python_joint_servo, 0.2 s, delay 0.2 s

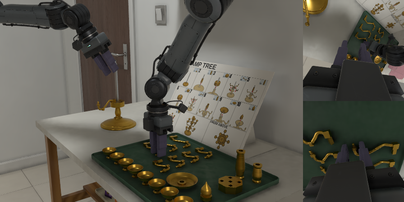R joints 33 32 -95 79 -40 -38 -44, 271 -169 23, -1 0 -100, 25 97 0, 27. L joints -1 40 -57 128 -15 -65 93, 277 52 264, 38 -31 -87, 10 -92 37, 29. Torso joints 700. Base. Camera -497 -855 450, 71 66 -25, 67 -74 -2
right.servo_j([0.573, 0.552, -1.659, 1.387, -0.696, -0.660, -0.764])
right.gripper.move(0.027)
left.servo_j([-0.025, 0.700, -0.988, 2.241, -0.254, -1.137, 1.617])
left.gripper.move(0.029)
torso.move(0.700)
base.move(0.000, 0.000, 0.000)

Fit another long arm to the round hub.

right.servo_j([0.567, 0.540, -1.665, 1.362, -0.678, -0.651, -0.775])
